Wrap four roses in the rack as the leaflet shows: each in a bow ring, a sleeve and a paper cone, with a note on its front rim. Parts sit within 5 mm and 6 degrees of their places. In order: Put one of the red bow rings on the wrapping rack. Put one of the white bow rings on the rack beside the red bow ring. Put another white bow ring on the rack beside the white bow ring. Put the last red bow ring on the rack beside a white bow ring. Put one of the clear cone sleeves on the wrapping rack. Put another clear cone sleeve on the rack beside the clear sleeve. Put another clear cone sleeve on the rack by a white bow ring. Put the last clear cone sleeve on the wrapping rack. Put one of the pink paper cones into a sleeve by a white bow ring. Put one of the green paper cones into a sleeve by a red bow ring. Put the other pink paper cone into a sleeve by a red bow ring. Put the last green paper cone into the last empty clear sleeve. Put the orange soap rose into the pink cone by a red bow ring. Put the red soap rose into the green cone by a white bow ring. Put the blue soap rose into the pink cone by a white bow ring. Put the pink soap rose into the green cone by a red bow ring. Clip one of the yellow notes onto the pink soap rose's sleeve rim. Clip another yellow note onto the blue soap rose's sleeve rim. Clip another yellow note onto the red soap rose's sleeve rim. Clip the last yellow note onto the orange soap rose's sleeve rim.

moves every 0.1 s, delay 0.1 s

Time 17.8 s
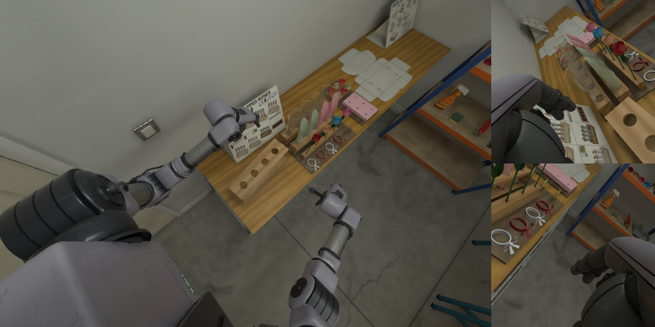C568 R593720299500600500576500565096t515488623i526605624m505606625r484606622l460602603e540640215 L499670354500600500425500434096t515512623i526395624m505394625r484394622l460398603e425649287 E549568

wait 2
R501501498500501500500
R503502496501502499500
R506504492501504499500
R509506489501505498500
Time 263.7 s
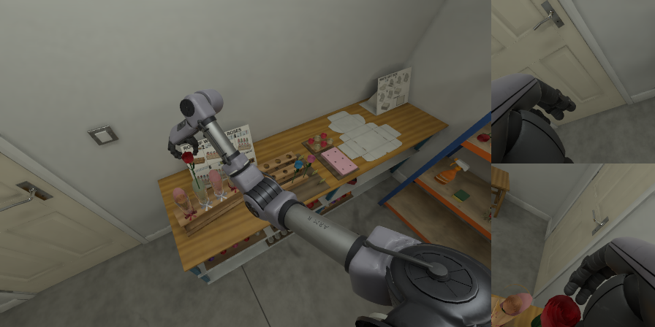C553 R447633362498600501402498483038t514520625i523574625m505573626r489541561l473539555e513618309 L381674217500600500574500433096t515512623i526395624m505394625r484394622l460398603e457652151 E452552

R500526500
R500528499
R500529500
R500530500
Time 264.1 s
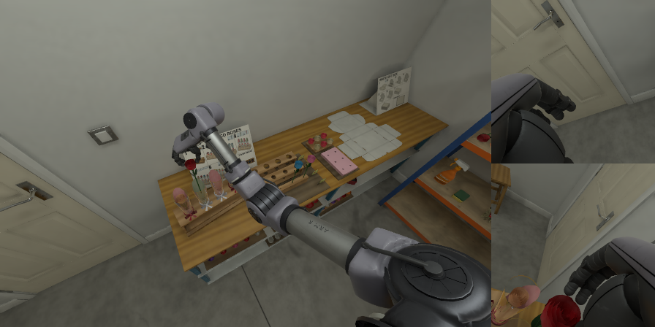C553 R447643362498600502402498483038t514520625i523574625m505573626r489541561l473539555e515621307 L381674217500600500574500433096t515512623i526395624m505394625r484394622l460398603e457652151 E452552

R500530500t502505499
R500529499
R500529499
R500529499
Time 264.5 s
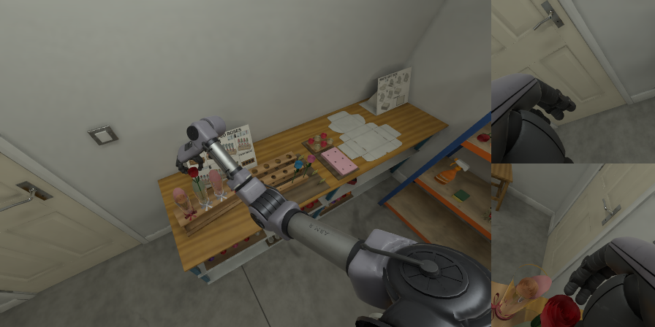C553 R447658362498600502402498483038t516521624i523574625m505573626r489541561l473539555e517626305 L381674217500600500574500433096t515512623i526395624m505394625r484394622l460398603e457652151 E452552

R500526500
R500523500
R500520500
R500517500t499504499
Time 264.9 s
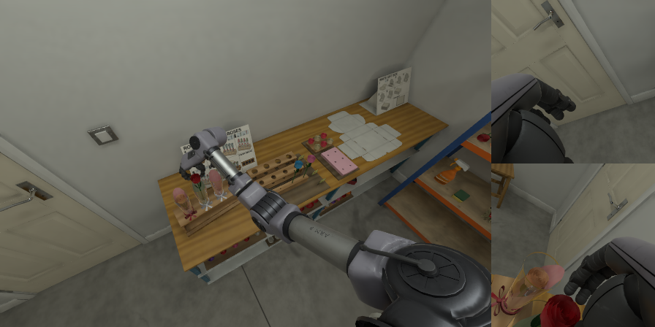C553 R446667362498600502402498483038t516521624i523574625m505573626r489541561l473539555e517627304 L381674217500600500574500433096t515512623i526395624m505394625r484394622l460398603e457652151 E452552

R500512501
R500508500
R500504500
hold
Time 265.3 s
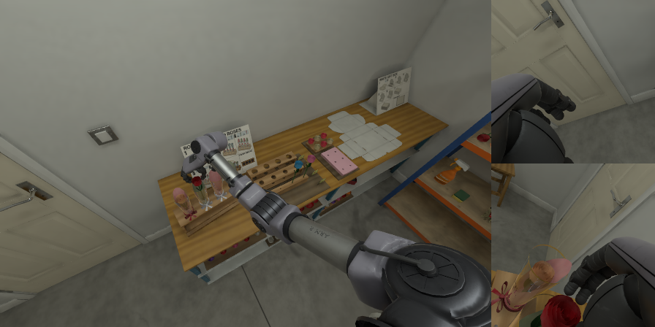C553 R446672362498600502402498483038t514520624i523574625m505573626r489541561l473539555e517628303 L381674217500600500574500433096t515512623i526395624m505394625r484394622l460398603e457652151 E452552

hold
R500500500
R500502500
R500504500
R500505500
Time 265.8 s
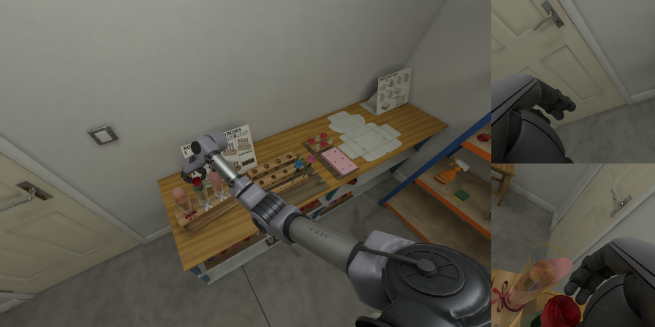C553 R447673362498600502402498483038t514520624i523574625m505573626r489541561l473539555e517628303 L381674217500600500574500433096t515512623i526395624m505394625r484394622l460398603e457652151 E452552

R500505500
R500505500
R499505500
R499505500
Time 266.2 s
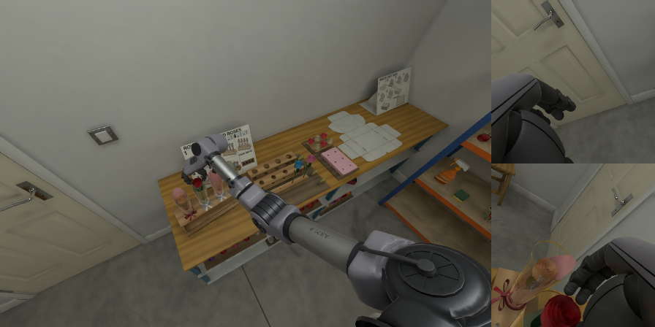C553 R446675362498600502402498483038t514520624i523574625m505573626r489541561l473539555e517628303 L381674217500600500574500433096t515512623i526395624m505394625r484394622l460398603e457652151 E452552

R500505500
R501505500
R500505500t502504500
R500505500
